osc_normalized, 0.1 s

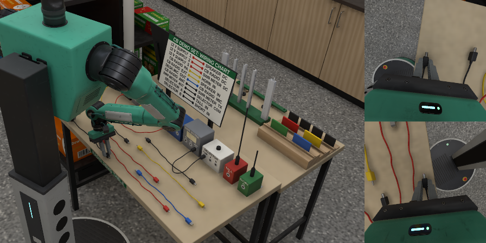R 249 -23 21, -12 -33 -94, -94 35 0, 14. L 358 282 19, 11 32 -94, 94 -33 0, 14. Base. Camera -886 -981 1335, 71 36 -60, 50 -86 7

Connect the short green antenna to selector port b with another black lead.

[0.000, 0.000, 0.043, -0.001, 0.001, 0.007, 1.00, 0.000, 0.000, 0.047, 0.000, 0.000, 0.000, 1.00, 0.000, 0.000, 0.000]
